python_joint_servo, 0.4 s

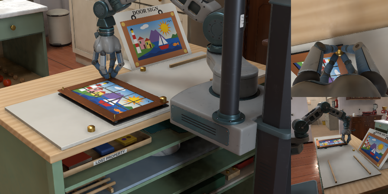R joints 35 -53 51 72 0 57 165, 658 58 848, 0 0 -100, -83 -55 0, 20, tips 0 -20 156, 20 0 157, 0 19 156, -19 0 156. Torso joints 589. Base. Camera -838 1086 1493, 72 -58 -38, -64 -77 -2
arm.servo_j([0.605, -0.924, 0.895, 1.254, -0.001, 0.994, 2.877])
arm.gripper.move(0.020)
arm.move_thumb(0.000, -0.020, 0.156)
arm.move_index(0.020, 0.000, 0.157)
arm.move_middle(0.000, 0.019, 0.156)
arm.move_ring(-0.019, 0.000, 0.156)
torso.move(0.589)
base.move(0.000, 0.000, 0.000)

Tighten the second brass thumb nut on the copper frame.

arm.servo_j([0.603, -0.923, 0.896, 1.248, -0.001, 0.999, 2.837])
arm.move_thumb(0.000, -0.022, 0.156)
arm.move_index(0.022, 0.000, 0.157)
arm.move_middle(0.000, 0.020, 0.156)
arm.move_ring(-0.020, 0.000, 0.156)
